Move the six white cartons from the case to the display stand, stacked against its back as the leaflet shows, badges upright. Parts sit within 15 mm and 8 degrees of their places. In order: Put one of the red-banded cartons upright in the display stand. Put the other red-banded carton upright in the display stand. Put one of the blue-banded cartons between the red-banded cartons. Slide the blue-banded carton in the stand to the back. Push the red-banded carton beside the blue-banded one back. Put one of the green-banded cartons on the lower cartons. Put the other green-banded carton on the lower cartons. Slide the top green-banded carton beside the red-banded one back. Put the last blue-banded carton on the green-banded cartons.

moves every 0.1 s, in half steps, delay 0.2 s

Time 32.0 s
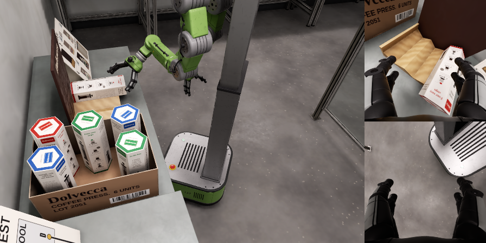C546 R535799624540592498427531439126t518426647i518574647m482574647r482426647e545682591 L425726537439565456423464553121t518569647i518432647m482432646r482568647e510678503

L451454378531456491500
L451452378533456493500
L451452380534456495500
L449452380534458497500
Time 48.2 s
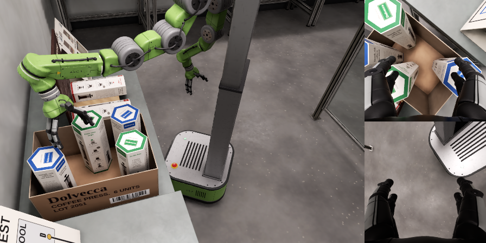C546 R542799632540591499427532439126t518426647i518574647m482574647r482426647e554682600 L416690422531592478442500418121t518568647i518431646m482432647r482568647e463640478

B473444501
L500502498 B473445501
B474448500
B478454500
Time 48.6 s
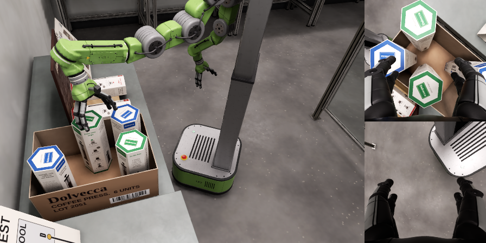C546 R559799650540592498427531439126t518426647i518574647m482574647r482426647e572682620 L433688440531593478442500418121t518568647i518431646m482432647r482568647e481640496

B482463500
B487473500
B492484500
hold
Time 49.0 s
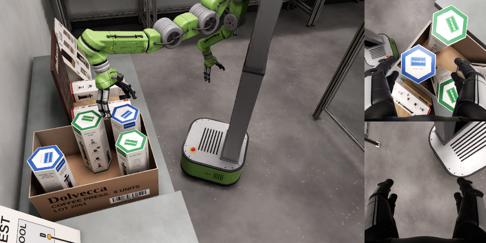C546 R573799665540592498427531439126t518426647i518574647m482574647r482426647e584682633 L448688455531593478442500418121t518568647i518431646m482432647r482568647e493640510

hold
hold
hold
hold
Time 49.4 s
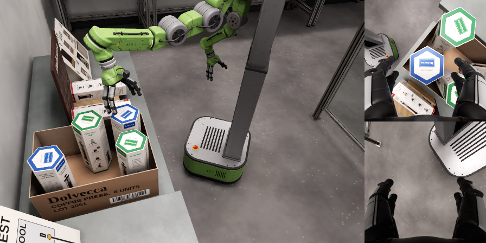C546 R574799667540592499427531439126t518426647i518574647m482574647r482426647e585682634 L449689457531593478442500418121t518568647i518431646m482432647r482568647e494640511

hold
hold
hold
hold
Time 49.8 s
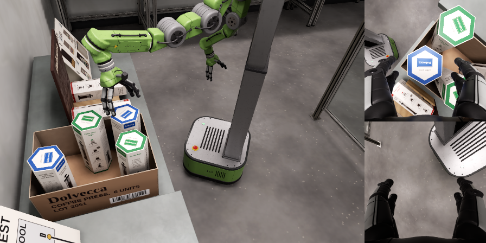C546 R574799667540592499427531439126t518426647i518574647m482574647r482426647e585682634 L449688457531593478442500418121t518568647i518431646m482432647r482568647e494640511

hold
L500518500
L501538504
L501554506
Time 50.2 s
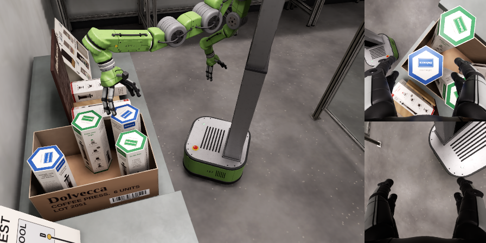C546 R574799667540592499427531439126t518426647i518574647m482574647r482426647e585682634 L448689456531593478442500418121t518568647i518431646m482432647r482568647e494641511

L501560504t500497500i500504500m500502500r500498500
L502564502t500492500i500509500m500508500r500492500
L502558500t500488500i500513500m500511500r500489500
L502546502i500512500m500511500r500489500
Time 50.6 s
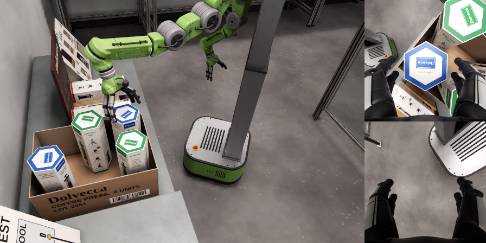C546 R574799667540592499427531439126t518426647i518574647m482574647r482426647e585682634 L448702457531593479443501418117t518567647i518433646m482433647r482567647e494646511

L502528502t500497500i500501500m500510499r500495500
L505514503500500502500t500496502i500516502m500513502r500487502
L505506503t500484503i500532501m500528502r500471502
Lt500474501i500544497m500540499r500457498
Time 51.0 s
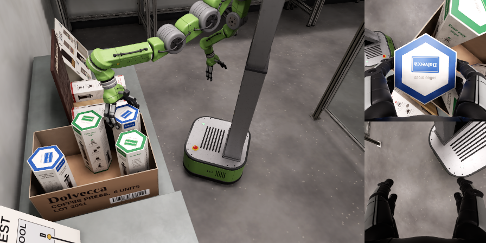C546 R574799667540592499427531439126t518426647i518574647m482574647r482426647e585682634 L448710457531593478442500418104t518560646i518440646m482441646r482560646e494648511

Li500541497
L504500501i500541497
L505484503t500476501m500539498
L507460503
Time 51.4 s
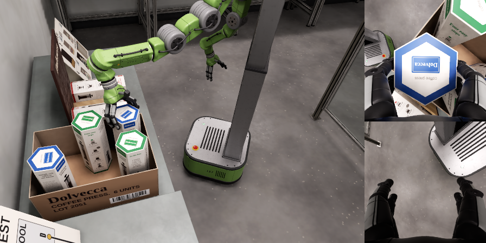C546 R574799667540592499427531439126t518426647i518574647m482574647r482426647e585682634 L448710457531593479443500418099t518558647i518443647m482443647r482558647e494648511

L504430501
L505414503498500500500
L502410510494504499500
L500418518487510499500
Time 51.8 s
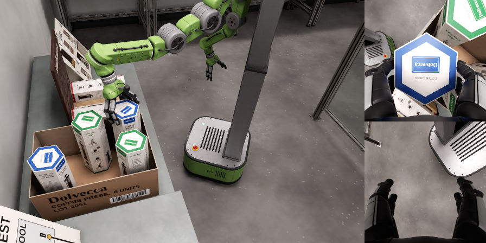C546 R574799666540592499427531439126t518426647i518574647m482574647r482426647e585682634 L449699457530593478442500418099t518558648i518443647m482443647r482558647e495646512

L498432529479516498500
L494446538473520498500
L493456551468524493500
L492462559467524489500
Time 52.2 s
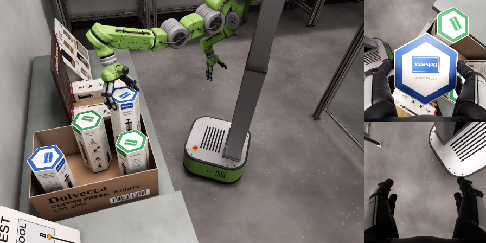C546 R574799667540592499427531439126t518426647i518574647m482574647r482426647e585682634 L448685462527589463434489426099t518558648i518443647m482443647r482558647e498646520

L491470563468522482500
L488476566469522478500
L484486567470522474500
L481490565469522472500
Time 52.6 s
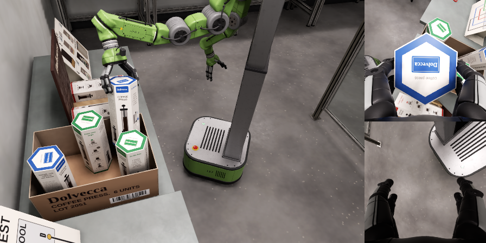C546 R574799667540592499427531439126t518426647i518574647m482574647r482426647e585682634 L445679474528574438420482443099t518558648i518443647m482443647r482558647e501649533

L483494563469522472500
L484498561469522472500
L488500556469524470500
L491502553471524469500
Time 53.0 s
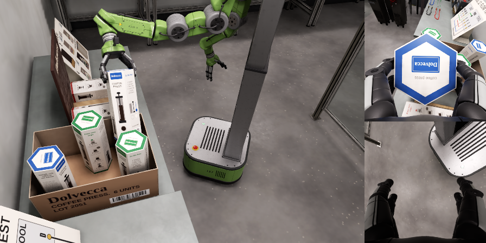C546 R574799667540592499427531439126t518426647i518574647m482574647r482426647e585682634 L441678487529552420409489461099t518558648i518443647m482443647r482558647e500651543

L496508550471522471500
L500510547471522469500
L503516544472522467500
L503516542472522467500
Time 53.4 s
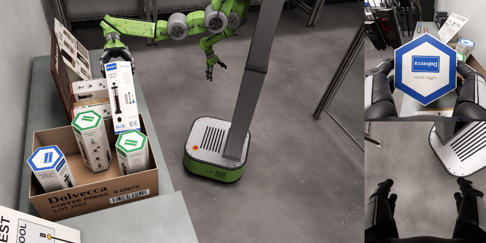C546 R574799667540592499427531439126t518426647i518574647m482574647r482426647e585682634 L439679498522529407403504478099t518558648i518443647m482443647r482558647e502654550

L506520546470522464500
L511526549467522460500
L513530548466524456500
L514532548466524454500
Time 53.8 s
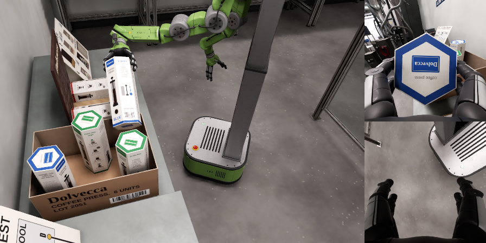C546 R574799667540592499427531439126t518426647i518574647m482574647r482426647e585682634 L439684507510504401404527491099t518558648i518443647m482443647r482558647e505658555

L516534546466524454500
L515534540466524456500
L516534535466524456500
L515534533466522456500
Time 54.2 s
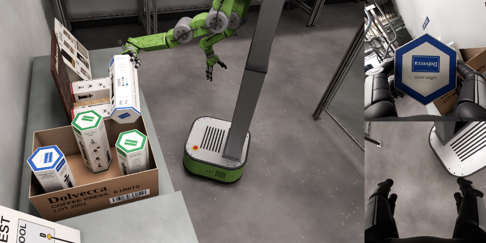C546 R574799667540592499427531439126t518426647i518574647m482574647r482426647e585682634 L441691517489481402417556498099t518558648i518443647m482443647r482558647e511663558

L515534533466522454500e536530498
L515534533466522454500e544530495
L517536531463522453500
L515536530463520453500
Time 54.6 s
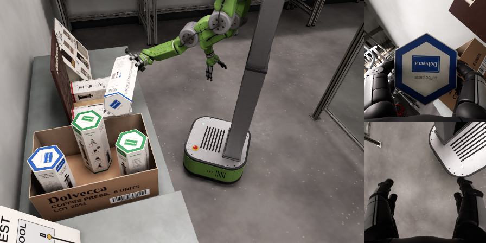C546 R574799667540592499427531439126t518426647i518574647m482574647r482426647e585682634 L443700526461466414444583493099t518559648i518443647m482443647r482558647e520669558

L512536526463520453500
L512536526463520451500
L512536526463518451500
L509534525461516453500
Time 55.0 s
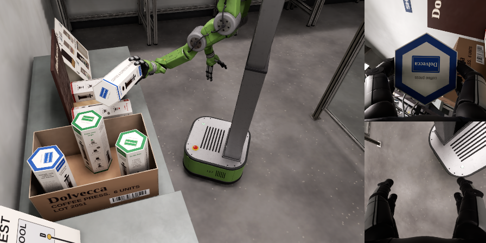C546 R574799667540592499427531439126t518426647i518574647m482574647r482426647e585682634 L445708533436466431475594476099t518559648i518443647m482444647r482558647e530672555

L507532523461516453500
L505530522461516453500
L505530522461514453500
L505528522461514453500e541492481
